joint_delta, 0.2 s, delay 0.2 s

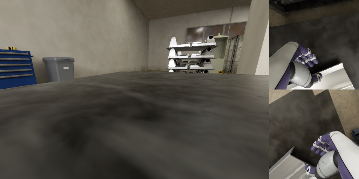R joints 38 32 -39 90 -134 81 -21, 632 -169 668, 56 63 -54, -22 -51 -83, 39, tips 15 20 124, 21 74 125, 4 74 126, -12 74 122, -27 77 110. L joints 45 18 -41 61 35 -81 170, 680 202 577, 63 -33 -71, 56 -44 70, 24, tips 15 -27 124, 21 -66 126, 4 -67 125, -12 -66 121, -28 -69 109. Torso joints 525. Base. Camera 407 772 767, -76 60 -24, 62 78 0

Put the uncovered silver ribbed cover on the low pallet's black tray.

Rt500500500i500500500m500500500r500500500l500500500 L532438493354496573445501t500500500i500500500r500500500l500500500 B500500500
